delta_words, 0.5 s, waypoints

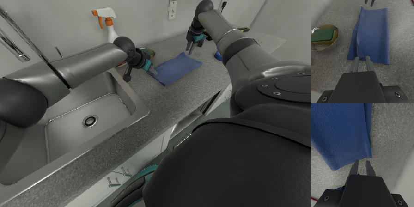R 211 321 655, 4 91 41, -40 -36 84, 22. L -13 327 450, 36 75 55, 80 4 -59, 22. Camera 378, 0 80 60, 100 0 0

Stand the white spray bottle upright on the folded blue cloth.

R left 64 up 59 near 31 tipnear 1 cw 7 tipleft 13 open 6 L left 31 up 51 near 48 tipnear 3 ccw 8
